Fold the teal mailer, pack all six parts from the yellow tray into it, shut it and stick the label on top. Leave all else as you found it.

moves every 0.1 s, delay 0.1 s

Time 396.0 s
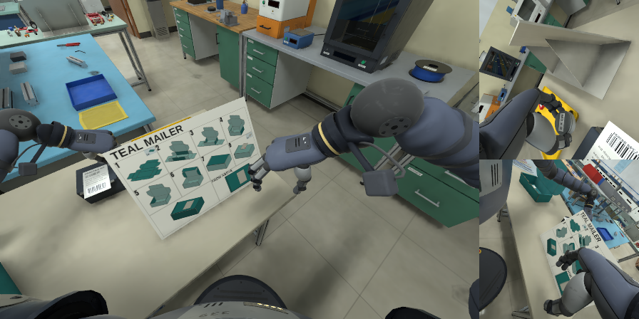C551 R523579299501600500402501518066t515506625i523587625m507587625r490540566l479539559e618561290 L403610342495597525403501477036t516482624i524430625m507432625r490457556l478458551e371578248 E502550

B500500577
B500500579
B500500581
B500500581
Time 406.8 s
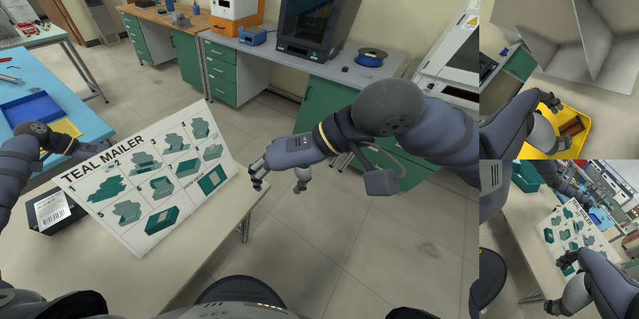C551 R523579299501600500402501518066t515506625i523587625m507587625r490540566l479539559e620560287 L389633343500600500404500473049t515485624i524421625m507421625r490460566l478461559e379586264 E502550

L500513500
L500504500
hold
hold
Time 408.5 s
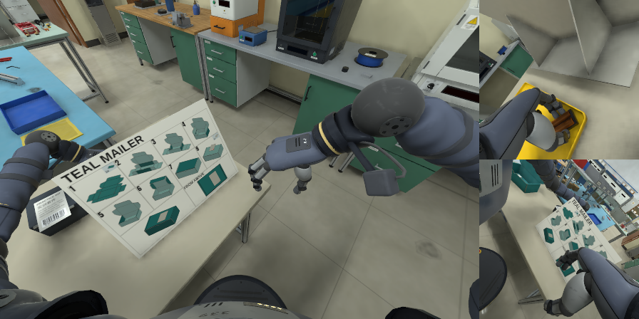C551 R523579299501600500402501518066t515506625i523587625m507587625r490540566l479539559e620560287 L388638343500600500404500473027t515475624i524433625m506433625r490460563l479461557e380587264 E502550

Lt502478494i498512497m500512496r500500497
Ll500500498
Lr500500497l500500498
hold
L500491500t502477493r500499497l500499498
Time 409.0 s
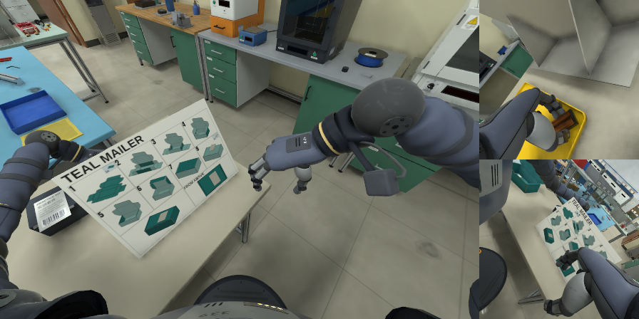C551 R523579299501600500402501518066t515506625i523587625m507587625r490540566l479539559e620560287 L388638343500600500404500473026t515475624i523434625m506434625r490460560l479460554e380587264 E502550

L500477500
L503463501
L510455501r500499498l500499498
L522456500
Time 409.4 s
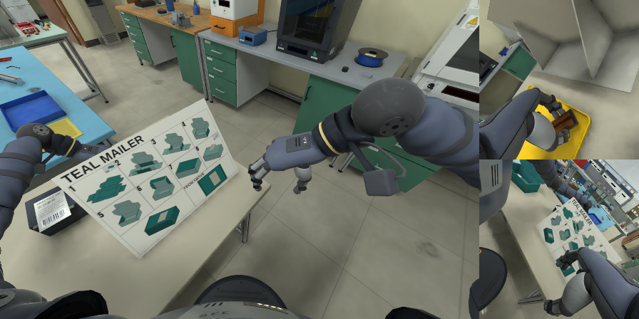C551 R523579299501600500402501518066t515506625i523587625m507587625r490540566l479539559e620560287 L390626344500600500404500473026t515475624i523433625m506434625r490459558l478459552e378583264 E502550

L535461500
L545466500500500499500r500498499
L548469499
L538477499e502498506
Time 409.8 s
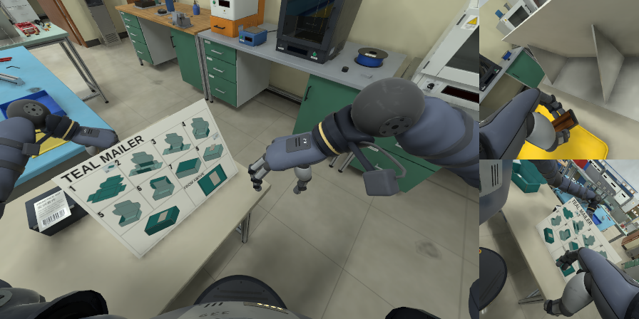C551 R523579299501600500402501518066t515506625i523587625m507587625r490540566l479539559e620560287 L408608344500600500404500473026t515475624i523433626m506434625r490457556l478458551e378582266 E502550

L518489499
hold
L499500500
hold
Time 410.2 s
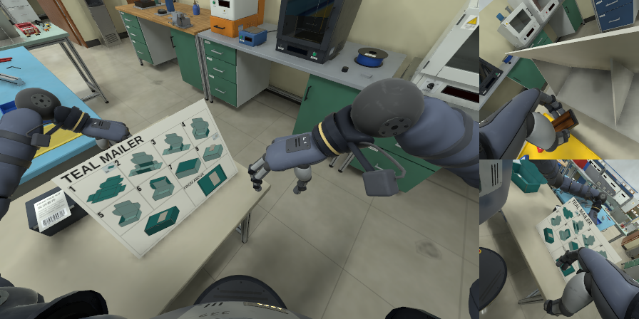C551 R523579299501600500402501518066t515506625i523587625m507587625r490540566l479539559e620561287 L412606343500600500404500473026t515475624i523433626m506434625r490457556l478458551e378582267 E502550

B500500502
B500500508
B500500519
B500500530
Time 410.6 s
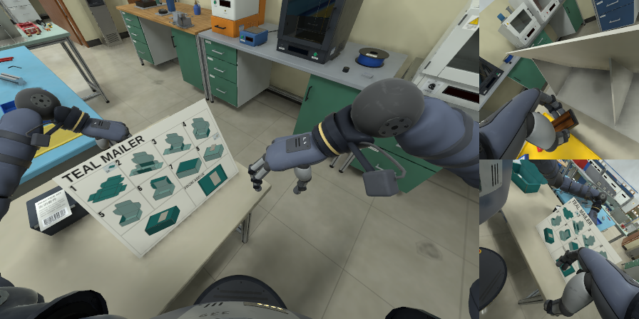C551 R523579299500600500402500518066t515506625i523587625m507587625r490540566l479539559e620561287 L412606343500600500404500473026t515475624i523433626m506433625r490457556l478458551e377582267 E502550

L498500499 B500500539
L498500499 B500500548
R499500500 B500500556
L499500499500499500500 B500500563
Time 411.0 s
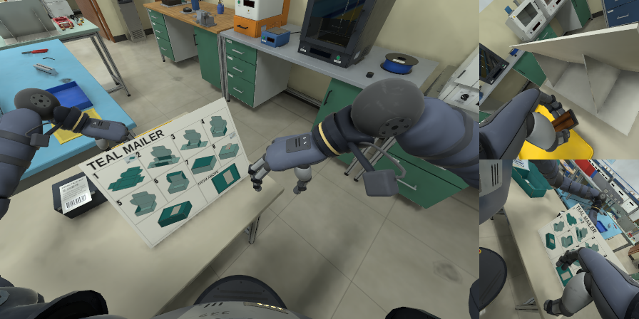C551 R523579299501600500402501518066t515506625i523587625m507587625r490540566l479539559e618561290 L412606343500600500404500473026t515475624i523433626m506434625r490457556l478458551e377581264 E502550

Lt501478493 B500500568
B500500573
B500500577
B500500580
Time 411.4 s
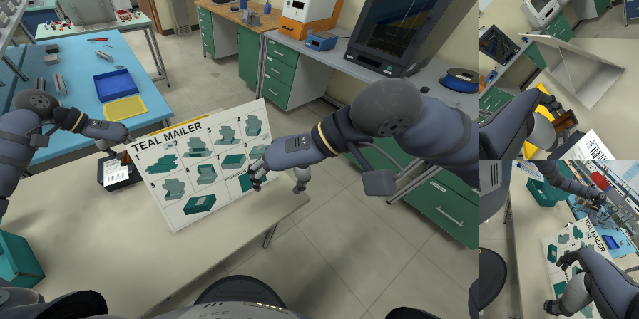C551 R523580299501600500402501518066t515506625i523587625m507587625r490540566l479539559e620561287 L412606343501600500404500472026t515475624i523434626m506433625r490457556l478458551e378581266 E502550

B500500582
B500500582
B500500580
B500500577
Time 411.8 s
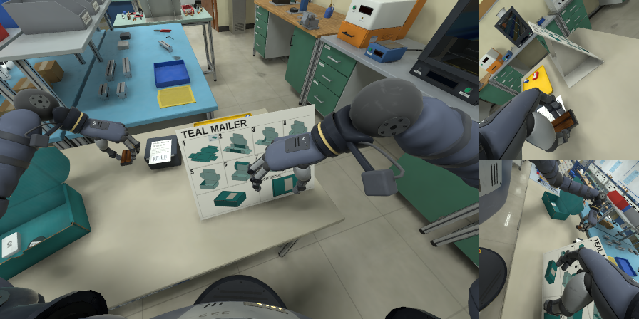C551 R523580299501600500402501518066t515506625i523587625m507587625r490540566l479539559e620561287 L412606343501600500404501472026t515475624i523434626m506433625r490457556l478458551e378581266 E502550

B500500574
B500500569
B500500563
B500500555
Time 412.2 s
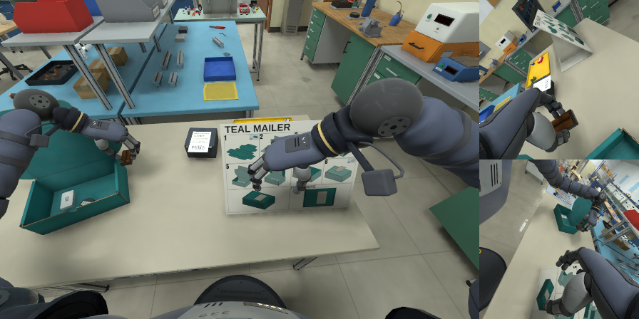C551 R523580299501600500402501518066t515506625i523587625m507587625r490540566l479539559e618561290 L412606343501600500404501472026t515475624i523434626m506433625r490457556l478458551e377581263 E502550

L501499500 B500500547
B500500539
B500500530
B500500520
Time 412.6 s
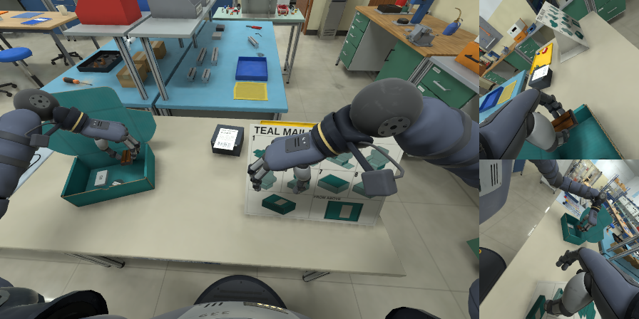C551 R523579299501600500402501518066t515506625i523587625m507587625r490540566l479539559e619561288 L412606343501600500404501472026t515475624i523434626m506433625r490457556l478458551e377581265 E502550

L502499501 B500500509
R502500499
hold
hold
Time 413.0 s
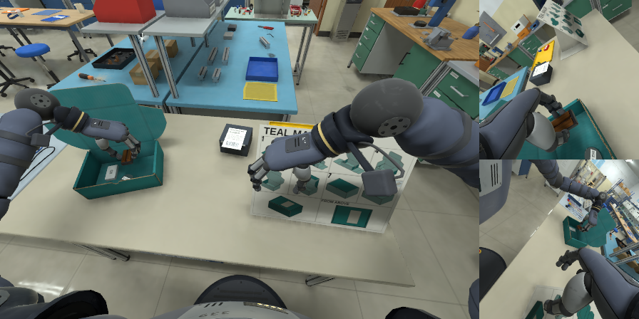C551 R523580299501600500402501518066t515506625i523587625m507587625r490540566l479539559e620561287 L412606343501600500404500472026t515475624i523434626m506433625r490457556l478458551e378582267 E502550

L500500500500501500500
hold
hold
L500500499
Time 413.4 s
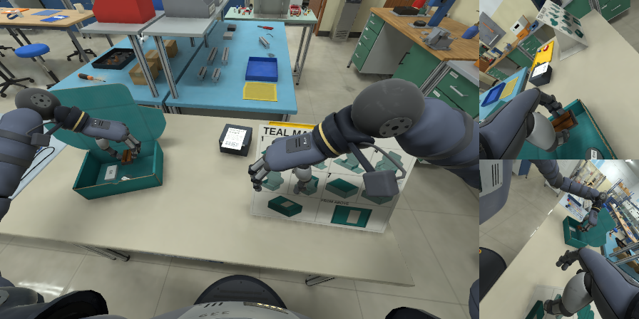C551 R523580299501600500402501518066t515506625i523587625m507587625r490540566l479539559e620561287 L412606344501600500404501473026t515475624i523434626m506433625r490457556l478458551e378582267 E502550

hold
hold
L498521500500502500500
L497542500500503500500
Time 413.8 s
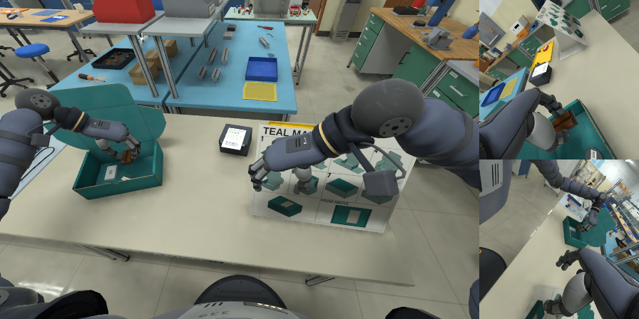C551 R523580299501600500402501518066t515506625i523587625m507587625r490540566l479539559e620561287 L412612343501600500403501475026t515475624i523434626m506433625r490457556l478458551e378583266 E502550

L497548500
L498544500
L500541499
L501537499
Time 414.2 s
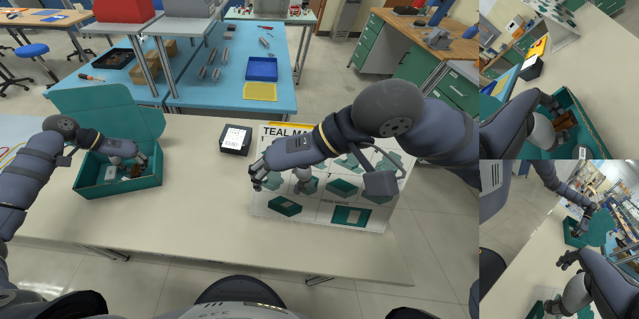C551 R523580299501600500402501518066t515506625i523587625m507587625r490540566l479539559e620561287 L411629343501600500403501476026t515475624i523434626m506433625r490457556l478458551e381589264 E502550

L500529500
L500520501
L500510500
hold
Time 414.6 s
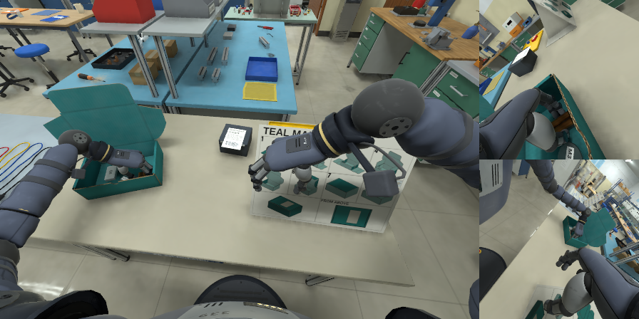C551 R523580299501600500402501518066t515506625i523587625m507587625r490540566l479539559e620561287 L411638343501600500403501476026t515475624i523434625m506433625r490457556l478458551e383592263 E502550

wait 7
L499501500t501489497i500506498m500506498
Lt500501500i500501500m500501500
Lt500501500i500498500m500498500
Lt500502500i499497500m500497500
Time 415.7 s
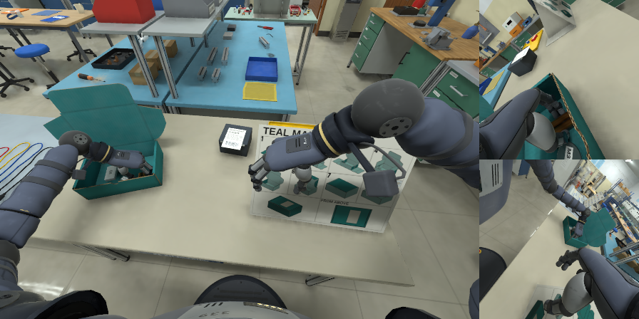C551 R523580299501600500402501518066t515506625i523587625m507587625r490540566l479539559e620561287 L411638343501600500403501476029t515477624i523433626m507433625r490457556l478458551e382592263 E502550

Lt500503500i500496500m500496500
Li500496500m500496500
hold
Lm500499500
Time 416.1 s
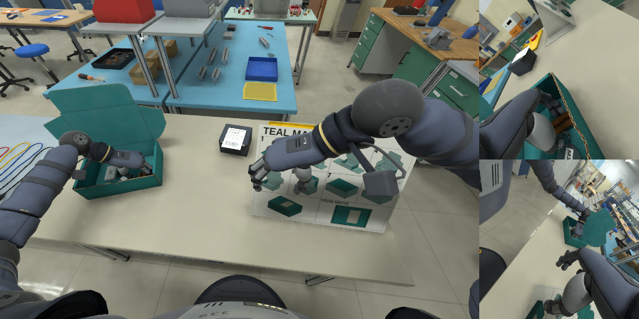C551 R523580299501600500402501518066t515506625i523587625m507587625r490540566l479539559e620561287 L411638343501600500403500476036t515480624i523429625m507428625r490457556l478458551e383592263 E502550

L501489498t500501500
L502470496
L502456495t500499500i500499500m500499500r500502504l500501503
L501451495500499500500
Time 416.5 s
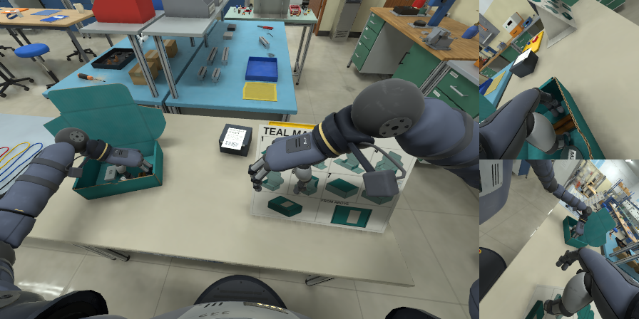C551 R523580299501600500402501518066t515506625i523587625m507587625r490540566l479539559e620561287 L412630342500600500403500476037t515480624i523428625m507428625r490457556l478458551e380589262 E502550

L499453495500493500500r500502507l501502506
L495458495500484500500
L492465494499476500500r500501504l500500503
L490472493499472500500l500500502
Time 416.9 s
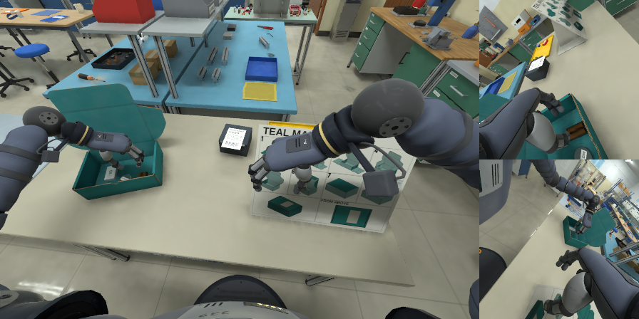C551 R523580299501600500402501518066t515506625i523587625m507587625r490540566l479539559e620561287 L410611340500600500408500460037t515479624i523427626m507427625r490460563l479461557e374581257 E502550

L490477494500471499500r500500502l500500502
L490478496500470499500
L492483497500477500500
L496492499500489500500
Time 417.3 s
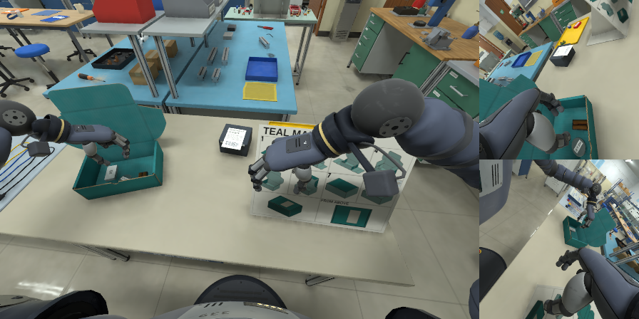C551 R523579299501600500402501518066t515506625i523587625m507587625r490540566l479539559e620561287 L406600338500600500435500424037t515479624i523427626m507427625r490460565l478461559e369572248 E502550

Lr500500501
hold
hold
B500500498
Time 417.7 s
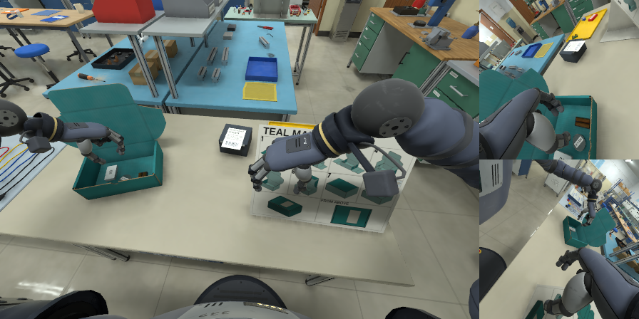C551 R523580299501600500402501518066t515506625i523587625m507587625r490540566l479539559e620561287 L405600338501600500437500422037t515479624i523427626m507427625r490460566l478461559e369572247 E502550

B500500491
B500500480
R501500500 L502500500 B500500470
B500500460
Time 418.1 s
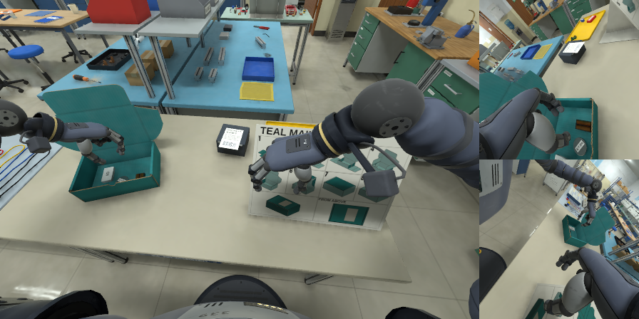C551 R523579299501600500402501518066t515506625i523587625m507587625r490540566l479539559e620561287 L405600338501600500437500422037t515479624i523427626m507427625r490460566l478461559e369572247 E502550

B500500451
L501499501 B500500443
R501500500 B500500437
B500500431
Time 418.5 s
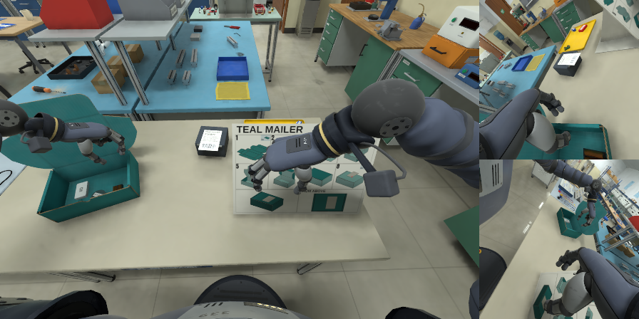C551 R524580299501600500402501518066t515506625i523587625m507587625r490540566l479539559e620561287 L406600338501600500437500422037t515479624i523427626m507427625r490460566l478461559e369572247 E502550

B500500426
B500500422
B500500420
L501500500 B500500419
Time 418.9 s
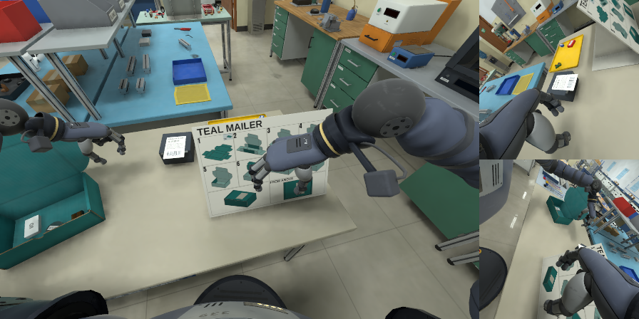C551 R524580299501600500402501518066t515506625i523587625m507587625r490540566l479539559e622561283 L406600338501600500437500422037t515479624i523427626m507427625r490460566l478461559e370572251 E502550

B500500419
B500500420
B500500424
B500500429
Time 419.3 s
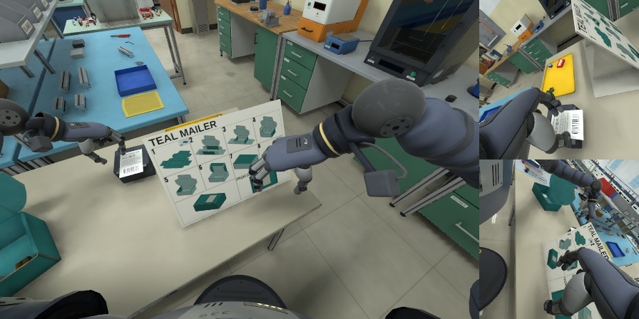C551 R524580299501600500402501518066t515506625i523587625m507587625r490540566l479539559e622561283 L406600338501600500437500422037t515479624i523427626m507427625r490460566l478461559e370572251 E502550

B500500434
B500500440
L499499499 B500500448
B500500457
